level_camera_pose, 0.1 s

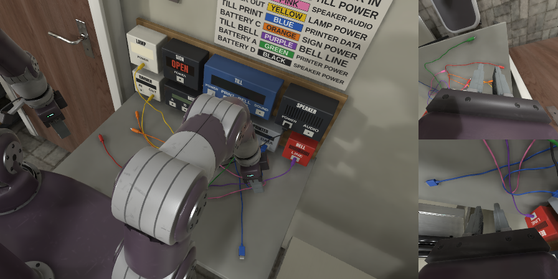R 191 784 475, 37 93 -9, 7 7 99, 27. L -364 684 568, 10 99 7, -59 0 81, 23. Base. Camera 896, 5 78 63, 100 -6 0
R548696369537593491507507599027 L409671392510599507441500581023 B500500500

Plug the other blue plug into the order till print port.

R546697362532592479534509594027
